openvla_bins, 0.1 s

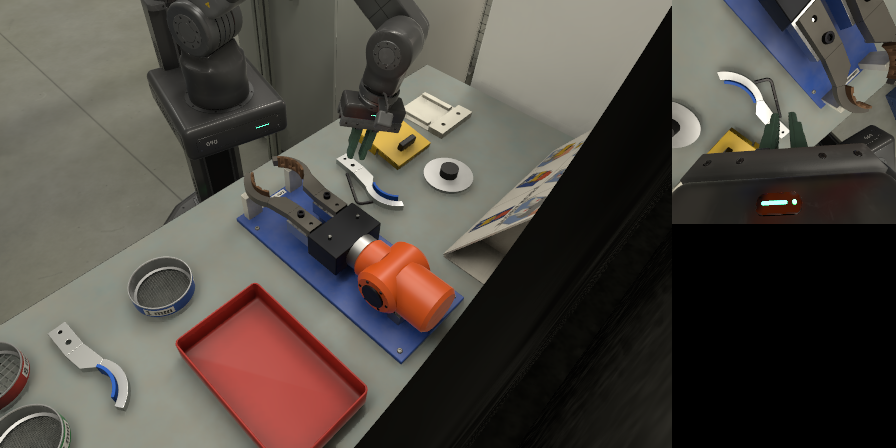R 40 -140 935, -24 63 74, -97 -7 -25, 13. Base. Camera 723, 2 -65 -76

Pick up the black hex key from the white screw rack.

127 136 135 130 133 116 29 128 128 128
